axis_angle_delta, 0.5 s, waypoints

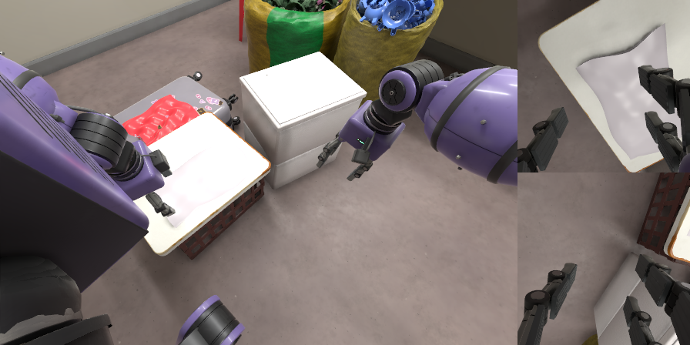R 640 162 489, -5 16 -99, -9 98 16, 64. L 276 415 456, 14 10 -99, 26 96 13, 88. Camera 257 51 984, 37 39 -84, 73 -68 0

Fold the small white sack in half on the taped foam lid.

right position: -4.6 9.6 -3.2; rotation: 0.87 0.21 0.45 17.5; gripper: 0.7
left position: -1.4 3.0 -2.4; rotation: 0.37 -0.40 -0.84 30.1; gripper: 3.0
